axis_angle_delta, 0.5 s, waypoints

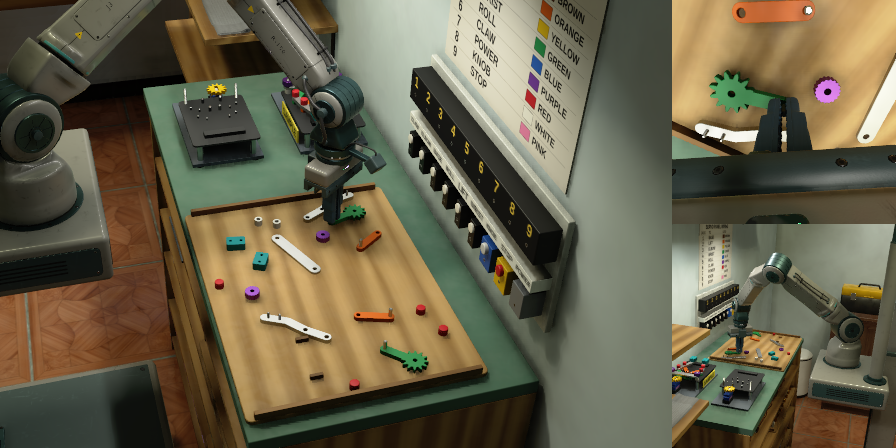R 555 -90 36, 0 0 -100, -79 -62 0, 4. Base. Camera 127 -1375 1038, 26 76 -60, 95 -30 3

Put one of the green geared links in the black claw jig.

position: -6.3 12.8 5.7; rotation: 0.02 0.00 1.00 12.3; gripper: 0.0
base: 0.0 0.0 0.0
